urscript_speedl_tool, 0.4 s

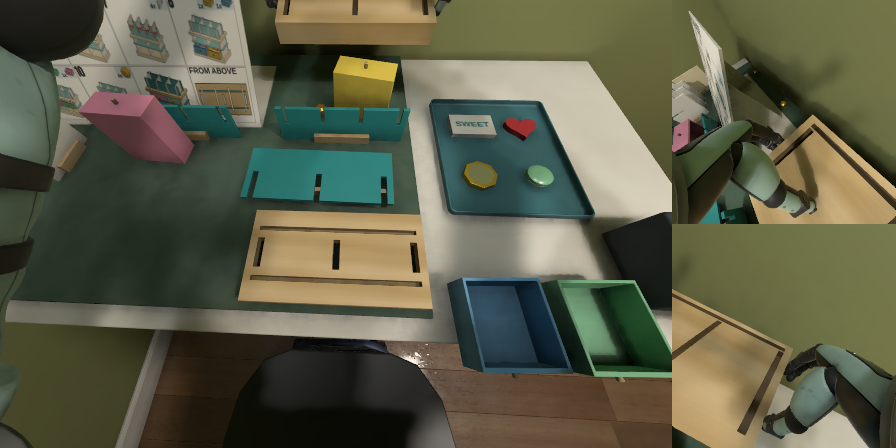R 151 172 468, -38 92 0, 13 6 99, 54, tips 6 8 104, 13 76 105, 3 73 105. L -60 164 476, 36 90 26, 93 -34 -13, 68, tips 13 0 105, 18 -80 105, 4 -80 105. Base. Camera 1126, -1 91 41, 100 2 0

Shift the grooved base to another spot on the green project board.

speedl(in_tool([0.012, -0.082, -0.025, 0.00, 0.00, 0.00]), a=5) # right
rq_move(87) # right
set_thumb([0.000, 0.000, 0.000]) # right
set_index([0.000, 0.000, 0.000]) # right
set_middle([0.000, 0.000, 0.000]) # right
speedl(in_tool([-0.071, 0.011, -0.056, 0.00, 0.00, 0.00]), a=5) # left
rq_move(91) # left
set_thumb([0.000, 0.000, 0.000]) # left
set_index([0.000, 0.000, 0.000]) # left
set_middle([-0.001, 0.003, -0.002]) # left
set_base([0.000, 0.000, 0.000])
